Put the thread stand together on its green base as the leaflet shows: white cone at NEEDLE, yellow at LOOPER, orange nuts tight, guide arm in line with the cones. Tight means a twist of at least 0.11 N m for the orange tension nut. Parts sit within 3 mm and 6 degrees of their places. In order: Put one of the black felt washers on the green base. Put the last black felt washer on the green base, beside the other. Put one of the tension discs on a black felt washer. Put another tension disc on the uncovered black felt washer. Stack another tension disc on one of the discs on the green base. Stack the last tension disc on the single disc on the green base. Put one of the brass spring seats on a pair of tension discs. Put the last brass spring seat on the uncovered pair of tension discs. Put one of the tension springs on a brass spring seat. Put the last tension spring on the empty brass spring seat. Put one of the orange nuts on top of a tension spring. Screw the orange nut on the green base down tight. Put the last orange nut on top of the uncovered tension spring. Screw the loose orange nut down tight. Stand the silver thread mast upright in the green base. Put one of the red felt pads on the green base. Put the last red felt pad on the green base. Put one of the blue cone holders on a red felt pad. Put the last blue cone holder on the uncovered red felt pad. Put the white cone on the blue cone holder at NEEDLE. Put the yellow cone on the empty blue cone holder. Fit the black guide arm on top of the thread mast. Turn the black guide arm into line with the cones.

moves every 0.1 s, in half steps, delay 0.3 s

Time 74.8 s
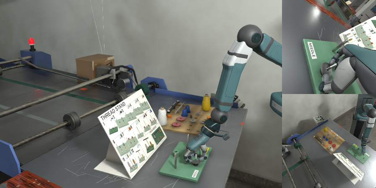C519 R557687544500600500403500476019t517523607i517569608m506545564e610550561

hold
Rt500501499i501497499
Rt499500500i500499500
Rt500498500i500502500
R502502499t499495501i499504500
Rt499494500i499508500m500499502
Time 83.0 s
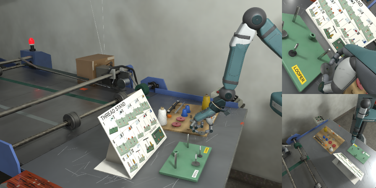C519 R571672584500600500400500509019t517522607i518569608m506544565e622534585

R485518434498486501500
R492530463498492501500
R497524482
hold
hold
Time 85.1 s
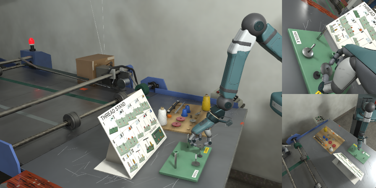C519 R565677562500600500401500489019t517522607i518569608m506544565e617539572

R502540499
R500532500
R500518500
hold
hold
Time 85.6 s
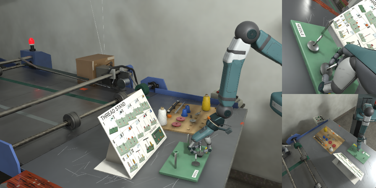C519 R565687562500600500401500489019t517522607i518569608m506544565e611547571

Ri500496499
Rt500501500i500499500
Rt500499500i500501500
Rt500496500i500503499
Rt499494501i500506500
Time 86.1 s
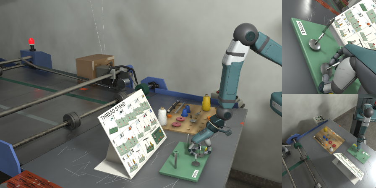C519 R565689562500600500401500489019t517522607i517569608m506544565e609549571

Rt499495500i499507500m500499504
Rt499498499i499505500m500500506
Rm500500506
R501496502m500500505
R501470504m500500504
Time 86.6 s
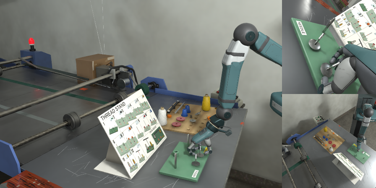C519 R565689562500600500401500489028t516517608i517575608m506544567e609549571

R501442510500502500500
R503422528500508500500
R507420550500512500500
R508434577500518500500
R509456597499524498500
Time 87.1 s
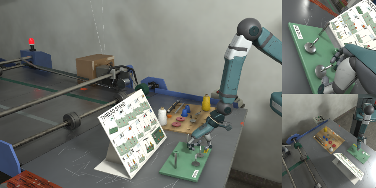C519 R565681564500600500400500490028t516517606i516577608m506544574e613544572

R510478609499528498500
R511492613500528500500
R511504615502528499500
R511512615502528499500
R512518617502528499500
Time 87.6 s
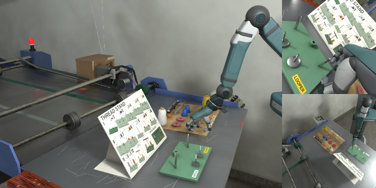C519 R567668585500600499401500510028t516517606i516577608m506544574e624532582

R512520617502528499500
R513524614502526499500
R513526614502526499500
R513526614502526499500
R513526614502524501500
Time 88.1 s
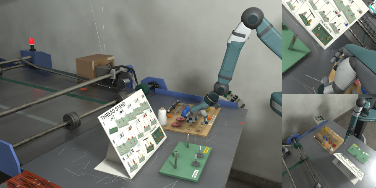C519 R570672613500600499406500534028t516517606i516577608m506544574e624535597

R513526612502524501500
R513526612502522499500
R514526610502522499500
R515524604502520499500
R513520588500516500500
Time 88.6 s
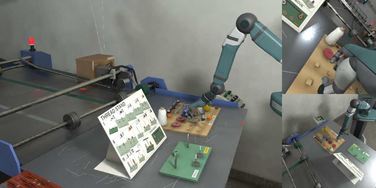C519 R572678641500600500416500554028t516517606i516577608m506544574e624542612

R509514568502512499500
R506508540
hold
hold
hold
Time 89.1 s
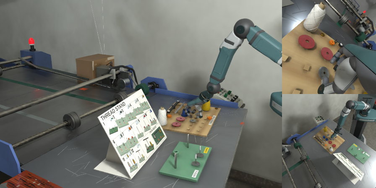C519 R574683663500600500424500565028t516517606i516577608m506544574e625549624

R502516501
R502530501
R500534500
R500528500
R500516500
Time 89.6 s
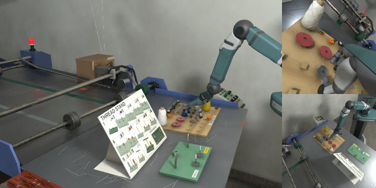C519 R575685664500600500424500565028t516517606i516577608m506544574e625551625

hold
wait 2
Rt501505500i501495500
hold
Ri500495500
Ri500495500
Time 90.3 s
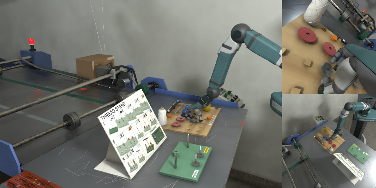C519 R575690664500600500424500565028t516517606i516577608m506544574e623556627

Rt500502500i500495500
Rt499500500i501495500
Rt499498499i500499499
Rt500501499i501498498m500500497
hold
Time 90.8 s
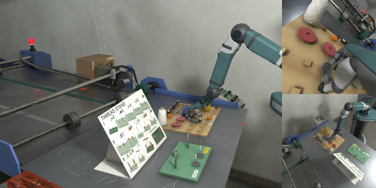C519 R575690664500600500424500565020t517522607i517570608m506544574e623555627

Rt501504499i501496499m500500497
Rt500503500m500500497
Rm500500497
Ri500495499m500500497
R500498500m500500497
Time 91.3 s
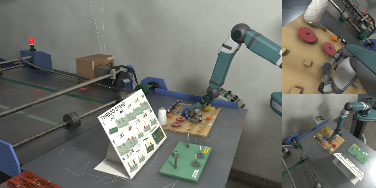C519 R575690664500600500424500565020t517522606i518569607m506544571e623555627

R500492500
R499482496m500500497
R497468490
R494462470500494500500
R491462442500488500500
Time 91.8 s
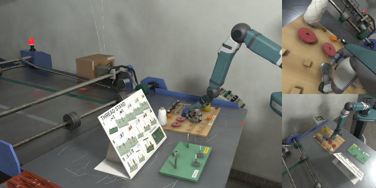C519 R575689664500600500424500565019t517522607i517569608m506544567e623555627

R486466417500484500500
R484472399500480500500
R482478391500478500500
R481480389498478501500
R479478388498476501500
